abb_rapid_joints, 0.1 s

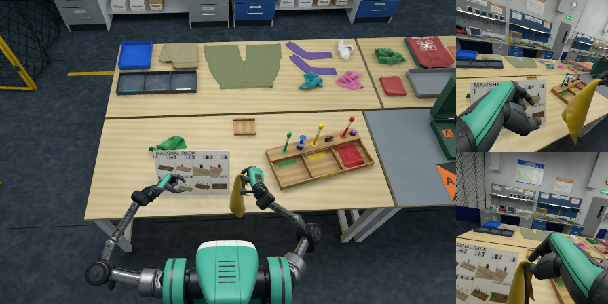R joints 67 37 -31 128 37 -89 72, 513 -82 416, 45 46 -77, 89 -20 40, 0, tips 15 38 125, 17 51 126, 6 45 63, -10 43 56, -22 42 50. L joints 83 86 -60 118 115 -43 39, 481 205 369, 4 -77 -64, -99 4 -11, 17, tips 15 -25 124, 15 -69 126, 6 -43 74, -10 -41 66, -21 -39 59. Torso joints 260. Base. Camera -192 2 1725, 53 -1 -84, -2 -100 0
T_ROB_R: MoveAbsJ [66.9,36.9,-31.2,127.9,37.1,-89.1,72.2], vmax, fine, tool0;
T_ROB_R: g_MoveTo 0.0;
T_ROB_R: Set_thumb [14.7,38.2,125.2];
T_ROB_R: Set_index [16.9,51.2,125.6];
T_ROB_R: Set_middle [6.0,45.0,62.6];
T_ROB_R: Set_ring [-10.4,42.9,55.8];
T_ROB_R: Set_little [-21.9,41.8,50.4];
T_ROB_L: MoveAbsJ [82.8,86.5,-60.5,117.5,115.2,-43.1,38.6], vmax, fine, tool0;
T_ROB_L: g_MoveTo 16.5;
T_ROB_L: Set_thumb [14.7,-24.6,124.3];
T_ROB_L: Set_index [15.5,-68.9,125.5];
T_ROB_L: Set_middle [6.1,-43.4,74.3];
T_ROB_L: Set_ring [-10.0,-40.5,66.2];
T_ROB_L: Set_little [-20.9,-39.5,59.3];
Set_torso [259.6];
Set_base [0.0,0.0,0.0];

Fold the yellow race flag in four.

T_ROB_R: Set_thumb [20.1,78.1,103.6];
T_ROB_R: Set_index [24.8,13.2,101.5];
T_ROB_R: Set_middle [6.0,44.8,63.2];
T_ROB_R: Set_ring [-10.6,43.0,55.8];
T_ROB_R: Set_little [-21.2,41.2,50.9];
T_ROB_L: g_MoveTo 16.8;
T_ROB_L: Set_thumb [14.8,-23.9,124.3];
T_ROB_L: Set_index [15.4,-69.1,125.5];
T_ROB_L: Set_middle [6.1,-43.3,74.3];
T_ROB_L: Set_little [-21.2,-39.5,59.1];
Set_base [-3.1,37.5,-0.6];
